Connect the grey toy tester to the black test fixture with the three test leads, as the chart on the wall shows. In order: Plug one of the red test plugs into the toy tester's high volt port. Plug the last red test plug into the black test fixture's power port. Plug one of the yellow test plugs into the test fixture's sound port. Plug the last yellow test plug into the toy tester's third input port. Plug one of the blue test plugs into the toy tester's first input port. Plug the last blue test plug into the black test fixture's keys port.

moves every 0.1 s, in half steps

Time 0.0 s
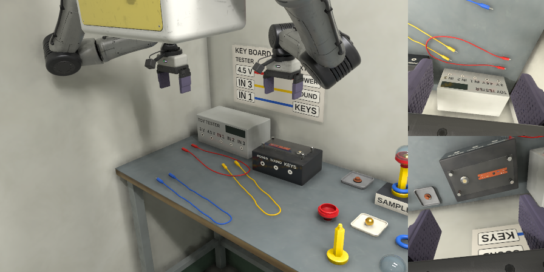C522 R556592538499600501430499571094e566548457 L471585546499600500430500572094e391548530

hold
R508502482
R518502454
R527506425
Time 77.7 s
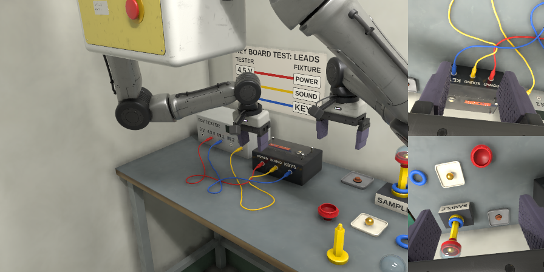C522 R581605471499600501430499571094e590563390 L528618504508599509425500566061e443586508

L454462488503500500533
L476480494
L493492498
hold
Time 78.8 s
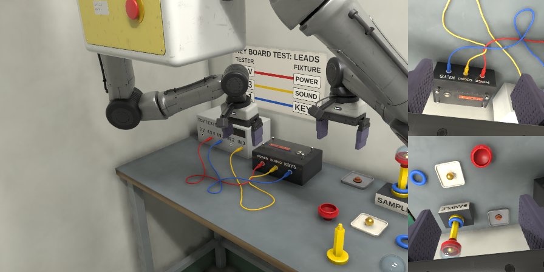C522 R581605471499600501430499571094e590563390 L521613502508599510425499566094e438586508

done
